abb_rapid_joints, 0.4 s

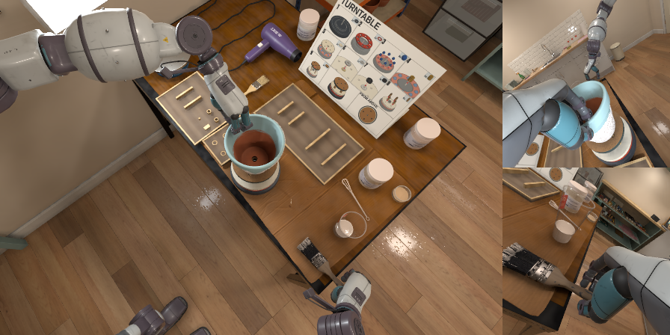R joints 68 56 -79 107 26 -61 72, 669 -263 768, -3 -2 -100, 99 -10 -3, 24, tips 22 38 152, 33 82 154, 9 82 154. L joints 98 55 -87 81 -52 66 105, 735 276 996, 0 -14 -99, -2 99 -14, 0, tips 22 -48 152, 34 -67 154, 9 -67 154. Torso joints 507. Base. Camera 513 -40 1695, 22 26 -94, 73 -68 -1
T_ROB_R: MoveAbsJ [68.2,55.5,-78.8,106.8,26.0,-60.8,72.1], vmax, fine, tool0;
T_ROB_R: g_MoveTo 23.7;
T_ROB_R: Set_thumb [21.8,38.1,152.3];
T_ROB_R: Set_index [33.2,82.3,154.0];
T_ROB_R: Set_middle [8.7,82.3,153.8];
T_ROB_L: MoveAbsJ [97.9,55.1,-87.1,81.2,-51.7,65.8,104.8], vmax, fine, tool0;
T_ROB_L: g_MoveTo 0.0;
T_ROB_L: Set_thumb [22.0,-48.1,152.3];
T_ROB_L: Set_index [34.4,-66.8,153.9];
T_ROB_L: Set_middle [9.1,-67.0,154.2];
Set_torso [507.2];
Set_base [0.0,0.0,0.0];

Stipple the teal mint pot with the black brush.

T_ROB_R: g_MoveTo 17.4;
T_ROB_R: Set_thumb [21.6,42.2,151.9];
T_ROB_R: Set_index [33.6,78.5,153.4];
T_ROB_R: Set_middle [8.7,77.7,154.1];
T_ROB_L: MoveAbsJ [97.9,55.0,-87.2,81.1,-51.9,65.8,104.8], vmax, fine, tool0;
T_ROB_L: Set_thumb [24.0,-72.9,142.3];
T_ROB_L: Set_index [31.4,-57.8,149.9];
T_ROB_L: Set_middle [7.1,-52.9,146.2];
Set_base [0.0,-0.1,0.0];
